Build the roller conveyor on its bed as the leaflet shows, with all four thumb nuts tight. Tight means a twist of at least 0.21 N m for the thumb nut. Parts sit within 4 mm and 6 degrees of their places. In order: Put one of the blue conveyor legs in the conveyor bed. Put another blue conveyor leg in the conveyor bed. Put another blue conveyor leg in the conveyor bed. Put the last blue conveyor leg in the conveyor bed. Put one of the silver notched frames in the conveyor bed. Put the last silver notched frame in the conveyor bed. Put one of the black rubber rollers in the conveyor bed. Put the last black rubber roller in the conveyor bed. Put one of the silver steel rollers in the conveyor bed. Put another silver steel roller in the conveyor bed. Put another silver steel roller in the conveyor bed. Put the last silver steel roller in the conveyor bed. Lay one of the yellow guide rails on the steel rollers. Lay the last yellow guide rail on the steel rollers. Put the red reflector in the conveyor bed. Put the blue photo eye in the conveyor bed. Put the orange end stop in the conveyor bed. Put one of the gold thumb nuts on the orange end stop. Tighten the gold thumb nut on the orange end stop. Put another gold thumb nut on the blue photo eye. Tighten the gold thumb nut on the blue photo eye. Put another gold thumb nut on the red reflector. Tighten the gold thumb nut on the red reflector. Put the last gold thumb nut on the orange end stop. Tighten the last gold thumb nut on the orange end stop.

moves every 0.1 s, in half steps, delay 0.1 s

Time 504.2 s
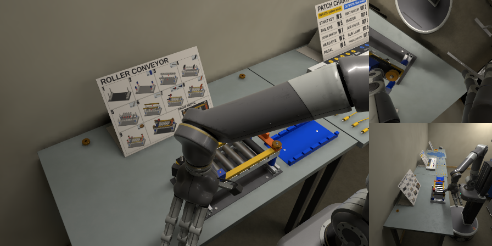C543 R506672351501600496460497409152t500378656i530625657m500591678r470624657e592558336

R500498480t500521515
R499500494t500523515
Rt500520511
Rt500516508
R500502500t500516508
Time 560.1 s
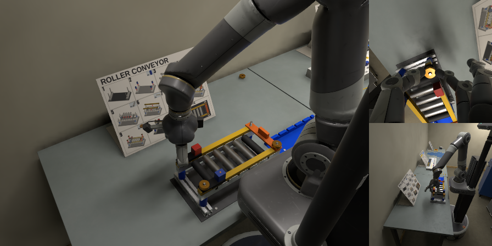C543 R493673403497600503499497600022t500476675i530595676m500521677r470600674e563535378

R507500501498556499500m500459478r500496502
R506500499501544498500r500496502
R503500500501522498500
hold
hold
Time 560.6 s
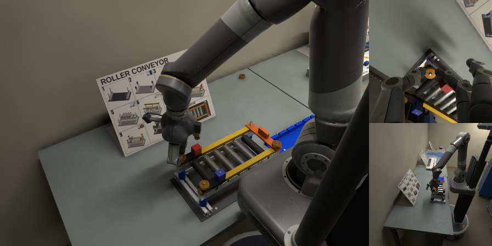C543 R493673404498600503530497596020t500477674i530594676m500521677r470595676e562535379

Rt500513495m500478491
Rt500501500m500499500r500501500
Rt500499500m500501500
Rt500498500m500502500
Rt500497500m500502500r500499500
Rt500495500i500509496m500505500r500507496
Rt500494501i500519489m500506500r500516491
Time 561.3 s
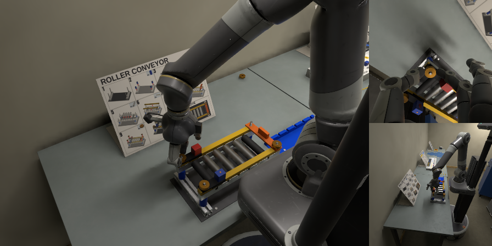C543 R494673403499600503530497595029t500473675i530594676m500525678r470596676e562535379

Ri500520489r500520488
Rt500498501i500519488m500502500r500516489
Ri500513491r500513490
Ri500508493r500509493
Rr500506495
